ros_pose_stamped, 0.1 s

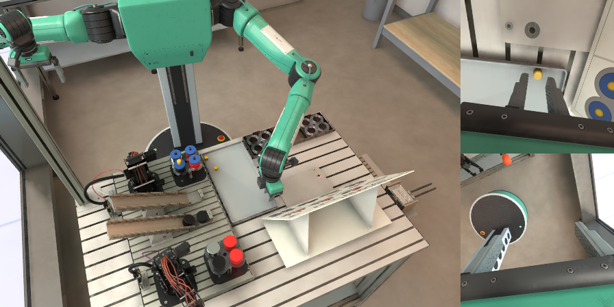R 294 -449 1169, -1 -1 -100, 0 -100 1, 110. L 702 250 835, 0 0 -100, 99 11 0, 27. Base. Camera 1331 -14 1926, -61 12 -78, 21 98 -1
right_pose: {position: {x: 0.2944, y: -0.4488, z: 1.1687}, orientation: {x: 1.000, y: 0.000, z: -0.005, w: 0.004}}
right_gripper: {position: 0.1100}
left_pose: {position: {x: 0.7020, y: 0.2499, z: 0.8349}, orientation: {x: -0.667, y: -0.745, z: 0.001, w: 0.000}}
left_gripper: {position: 0.0270}
base: {forward: 0.0000, left: 0.0000, turn_left: 0.000}

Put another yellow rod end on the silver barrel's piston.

right_pose: {position: {x: 0.2947, y: -0.4488, z: 1.1687}, orientation: {x: 1.000, y: 0.000, z: -0.006, w: 0.004}}
left_pose: {position: {x: 0.7023, y: 0.2503, z: 0.8247}, orientation: {x: -0.656, y: -0.755, z: 0.001, w: 0.002}}
